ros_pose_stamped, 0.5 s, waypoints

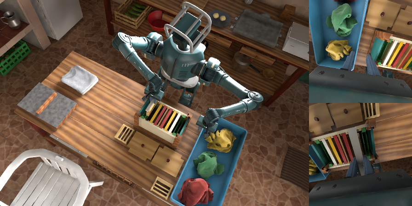R 373 -22 303, 0 0 -100, -1 -100 0, 17. L 402 335 303, 0 0 -100, -1 -100 0, 36. Base. Camera 1020 252 1548, -45 -18 -88, -47 88 6
right_pose: {position: {x: 0.3734, y: -0.0218, z: 0.3034}, orientation: {x: -1.000, y: 0.004, z: 0.000, w: 0.001}}
right_gripper: {position: 0.0169}
left_pose: {position: {x: 0.4018, y: 0.3346, z: 0.3028}, orientation: {x: -1.000, y: 0.006, z: 0.002, w: 0.001}}
left_gripper: {position: 0.0357}
base: {forward: 0.0000, left: 0.0000, turn_left: 0.000}

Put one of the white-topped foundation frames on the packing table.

right_pose: {position: {x: 0.4733, y: -0.1929, z: 0.2843}, orientation: {x: -0.960, y: -0.223, z: -0.122, w: -0.120}}
right_gripper: {position: 0.0003}
left_pose: {position: {x: 0.4016, y: 0.3345, z: 0.3030}, orientation: {x: -1.000, y: 0.006, z: 0.002, w: 0.001}}
base: {forward: -0.0001, left: -0.0002, turn_left: 0.000}
